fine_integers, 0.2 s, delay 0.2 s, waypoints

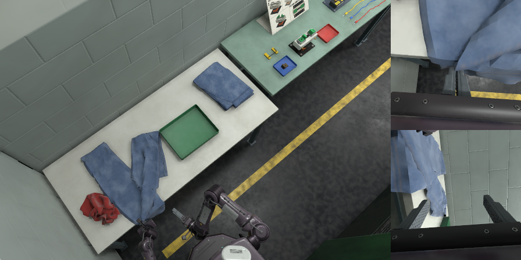R 479 28 136, 98 20 0, 0 0 100, 99. L 566 222 7, 50 -1 -87, -2 -100 0, 2. Base. Camera 211 113 2206, 27 -24 -93, -64 -77 1
47852,2847,13564,11080,13533,13546,9881,56604,22206,675,30321,-240,8097,190,0,0,0

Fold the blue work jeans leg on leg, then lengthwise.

47843,2900,13532,11012,13543,13519,9881,56804,24630,834,30334,-255,8149,422,7,-10,0
